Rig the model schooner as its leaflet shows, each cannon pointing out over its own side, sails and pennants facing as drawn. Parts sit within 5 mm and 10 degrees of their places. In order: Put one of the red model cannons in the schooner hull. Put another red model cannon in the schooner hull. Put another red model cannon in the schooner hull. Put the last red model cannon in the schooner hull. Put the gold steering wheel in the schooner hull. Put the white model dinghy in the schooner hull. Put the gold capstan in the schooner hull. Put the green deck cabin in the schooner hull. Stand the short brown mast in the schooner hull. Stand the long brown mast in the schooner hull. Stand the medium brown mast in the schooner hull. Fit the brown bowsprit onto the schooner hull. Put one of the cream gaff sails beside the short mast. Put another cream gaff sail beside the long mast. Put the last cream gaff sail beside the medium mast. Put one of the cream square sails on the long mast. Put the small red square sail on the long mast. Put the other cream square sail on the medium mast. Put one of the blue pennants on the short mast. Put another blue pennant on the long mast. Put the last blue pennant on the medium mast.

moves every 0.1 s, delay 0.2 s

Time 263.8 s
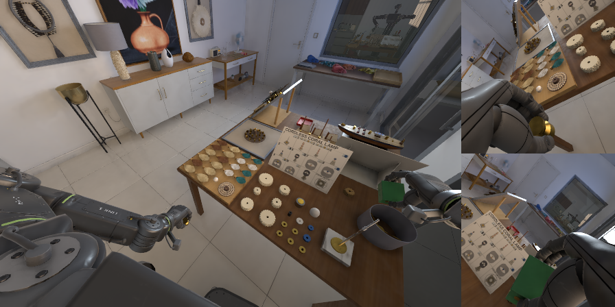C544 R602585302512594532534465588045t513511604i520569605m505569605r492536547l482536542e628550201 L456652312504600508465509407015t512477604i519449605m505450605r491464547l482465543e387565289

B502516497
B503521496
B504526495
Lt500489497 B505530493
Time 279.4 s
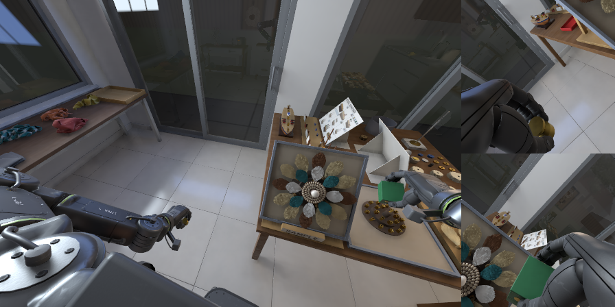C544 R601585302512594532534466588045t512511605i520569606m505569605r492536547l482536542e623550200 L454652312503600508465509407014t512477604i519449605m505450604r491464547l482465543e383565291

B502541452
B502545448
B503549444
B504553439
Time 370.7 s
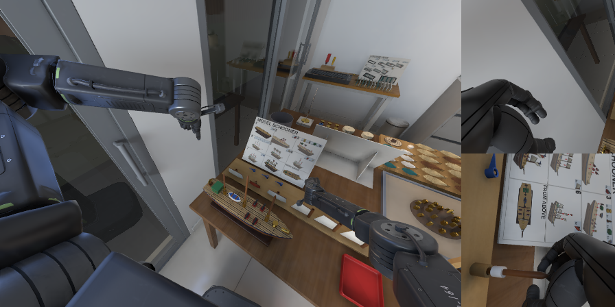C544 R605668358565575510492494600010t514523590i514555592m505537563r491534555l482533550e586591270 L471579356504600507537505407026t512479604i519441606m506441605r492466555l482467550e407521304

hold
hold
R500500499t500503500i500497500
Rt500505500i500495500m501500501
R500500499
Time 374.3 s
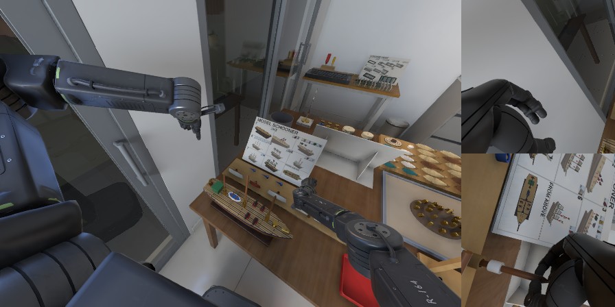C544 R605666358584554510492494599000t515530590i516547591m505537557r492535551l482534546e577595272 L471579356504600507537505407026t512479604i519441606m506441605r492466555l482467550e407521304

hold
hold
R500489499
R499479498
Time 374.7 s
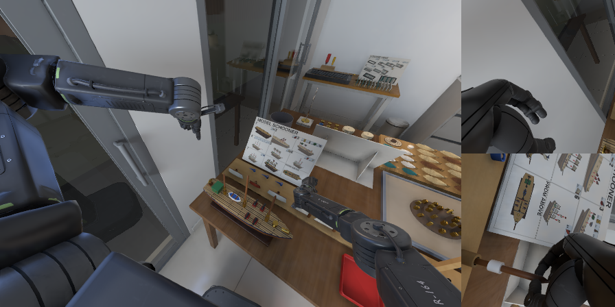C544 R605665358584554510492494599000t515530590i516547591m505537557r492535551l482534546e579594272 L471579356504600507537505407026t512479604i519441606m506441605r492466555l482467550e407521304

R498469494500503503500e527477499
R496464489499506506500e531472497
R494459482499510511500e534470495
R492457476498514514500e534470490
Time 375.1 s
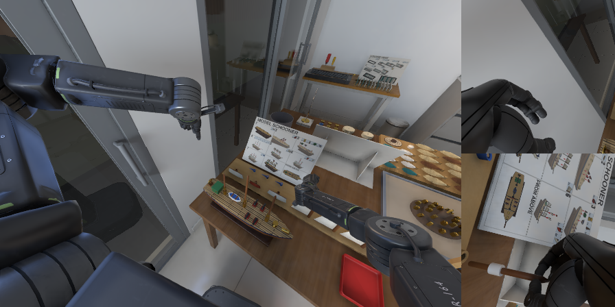C544 R605659358583555509493494600000t515530590i516547591m505537557r492535551l482534546e584590272 L471579356504600507537505407026t512479604i519441606m506441605r492466555l482467550e407521304

R492457472497516516500i500497498e531472489
R492460470497517517500t500503499i500496498r500501499e527476488
R493465469497517518500i501496498m500500499r500501498l500500499e524479487
R493469468497517518500m500501498e521478488
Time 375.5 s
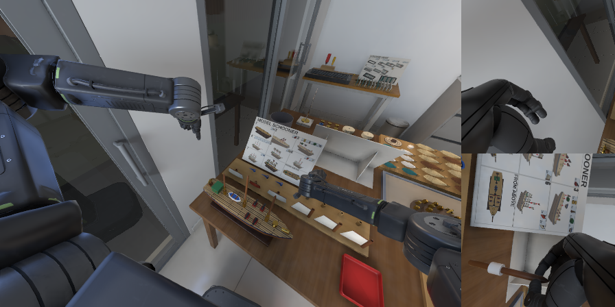C544 R602646351575566498507495600000t515530590i515547591m505537556r492535551l482534546e596579269 L471579356504600507537505407026t512479604i519441606m506441605r492466555l482467550e407521304

R493472468497517518500e518474491
R493476468497517518500r500500499e516471492
R492479467496518518500e514466493
R492482467496518518500e513466492
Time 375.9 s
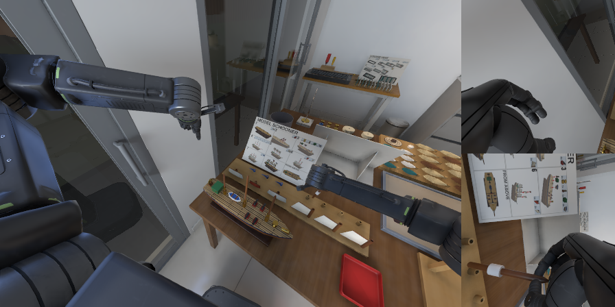C544 R598634339555581482529502596000t515530590i516546591m505538555r492535549l482534545e605571264 L471579356504600507537505407026t512479604i519441606m506441605r492466555l482467550e407520304

R493485468496518518500e511467492
R494489469497517518500e510472491
R494491469497517518500e511473489
R494494468497517518500e510475487 Le502500501
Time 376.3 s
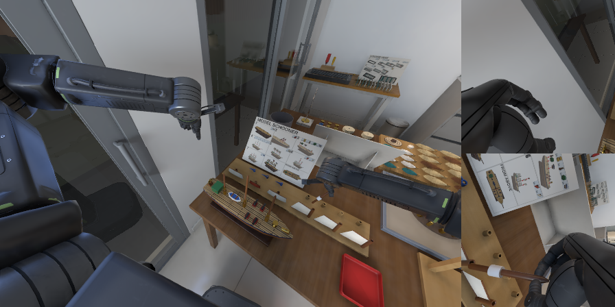C544 R595629328533590470545513588000t515530590i516546591m505538555r492535548l482534544e610560261 L471579356504600507537505407026t512479604i519441606m506441605r492466555l482467550e407521304

R494498467496518518500e510478485
R495503467496518518500e509481485
R495508467497518518500e510491483
R494512468497517518500
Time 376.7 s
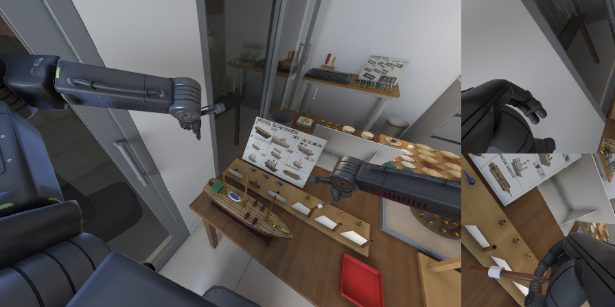C544 R592628317507593463558526577000t515530590i516546591m505538555r492535548l482534544e614552256 L471579356504600507537505407026t512479604i519441606m506441605r492466555l482467550e407520305

R494517468497517518500
R493521469497517518500
R493526469497517518500t501503499
R492530469497517518500t501502499i500498499m500499501r500500501
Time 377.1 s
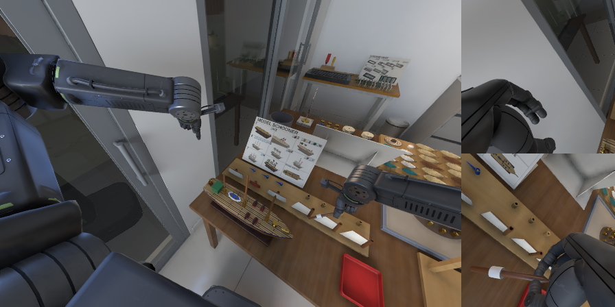C544 R589632306480590462565541564000t515530590i516546591m505538555r492535548l482534544e618550249 L471578356504600507537505407026t512479604i519441606m506441605r492466555l482467550e407520304

R492536470497517518500l501500501
R491540472498517517500m500500502r500500502
R489545475498516517500
R486546479498515516500
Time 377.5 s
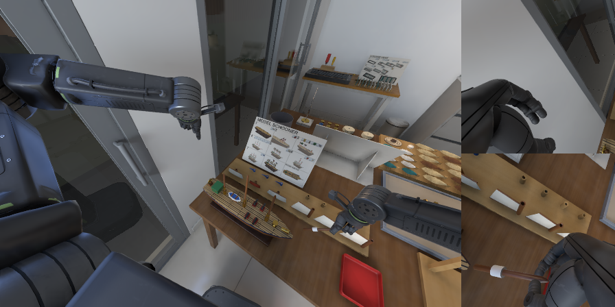C544 R586643296454582465566557549000t515530590i516547591m506537555r492535549l482534545e621557241 L471578356504600507537505407026t512479604i519441606m506441605r492466555l482467550e407520305

R486540485498512512500t500503499
R487529492499508508500t500504499i501497499r500500499
R491517497m500500499l500500499
R495507499m500500498
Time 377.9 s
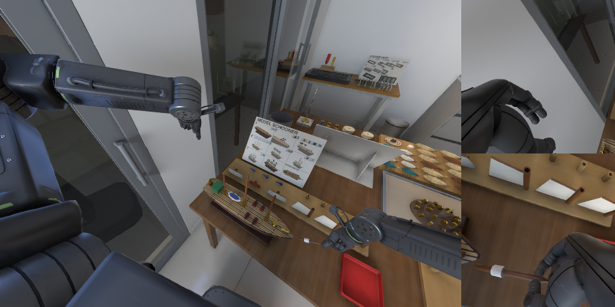C544 R581657291436572472562570537000t515530590i516547591m506537557r492535550l482534545e622566237 L471578356504600507537505407026t512479604i519441606m506441605r492466555l482467550e407520305

Rt500503499m500500499
Rt500502499i500498499
Rm500500501r500500501l500500501
hold
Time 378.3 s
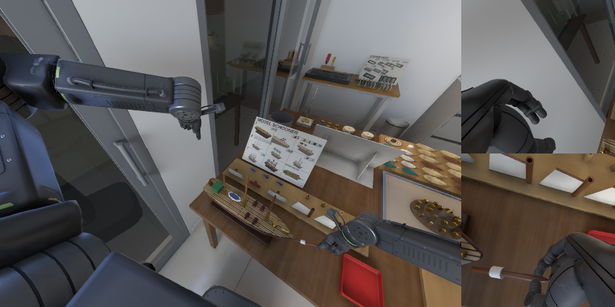C544 R579660290434570474561571535000t515530591i516547591m506537555r492535549l482534545e621569237 L471579356504600507537505407026t512479604i519441606m506441605r492466555l482467550e407520305

Rm500499501
hold
R499500500
hold
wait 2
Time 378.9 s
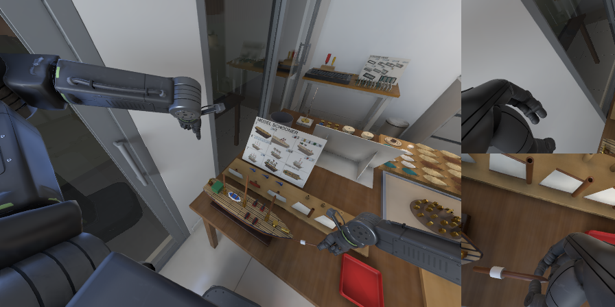C544 R579660290434570474561571535000t515530591i516547591m506536556r492535550l482534546e621569238 L471578356504600507537505407026t512479604i519441606m506441605r492466555l482467550e407520305

R500499499502503502500
R500498498504505503500
R500498498506507504500
R500499498506508504500
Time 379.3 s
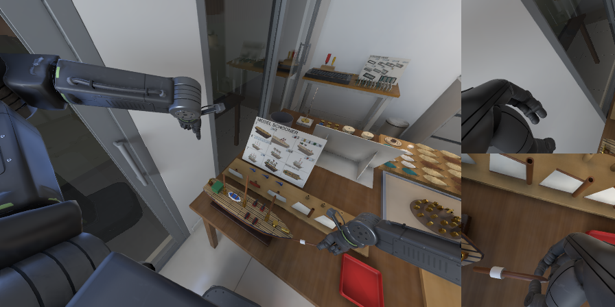C544 R579660291433570476561571535000t515530591i516547591m506536556r492535550l482534546e621569237 L471579356504600507537505407026t512479604i519441606m506441605r492466555l482467550e407520305

R500499498506508505500
R500499499506507505500
R497500501506506504500
R494502503504505503500
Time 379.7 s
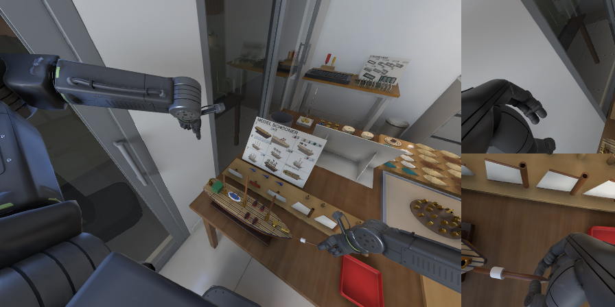C544 R579660291427568486560572535000t515530591i516547591m506536556r492535550l482534546e622569233 L471578356504600507537505407026t512479604i519441606m506441605r492466555l482467550e407520305

R493502503503503502500
hold
hold
hold
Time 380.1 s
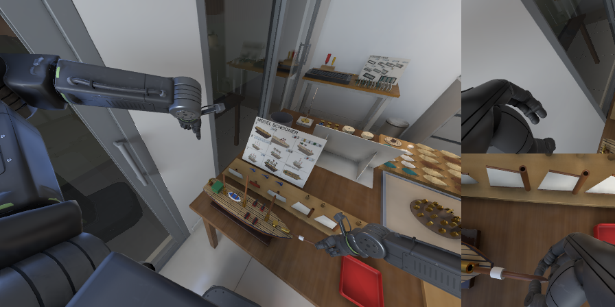C544 R577660292425565493560572535000t515530591i516547591m506536556r492535550l482534546e623570231 L471578356504600507537505407026t512479604i519441606m506441605r492466555l482467550e407520305

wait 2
R498500500
R497500502
R495501503
R495502503
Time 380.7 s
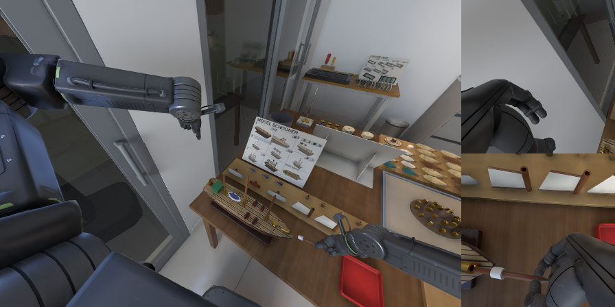C544 R576661292425565494560572535000t515530591i516547591m506536556r492535550l482534546e623570231 L471578356504600508537505407026t512479604i519441606m506441605r492466555l482467550e407520305

R494502502
R494503502
R494502502
R494502502
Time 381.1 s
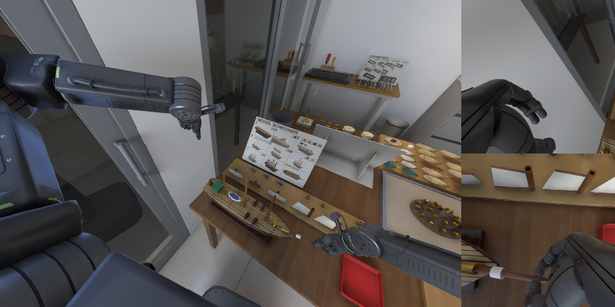C544 R575661293425565494560572535000t515530591i516547591m506536556r492535550l482534546e622571233 L471578356504600507537505407026t512479604i519441606m506441605r492466555l482467550e407520305

R495502503
R495502503
R494501503
R494501502
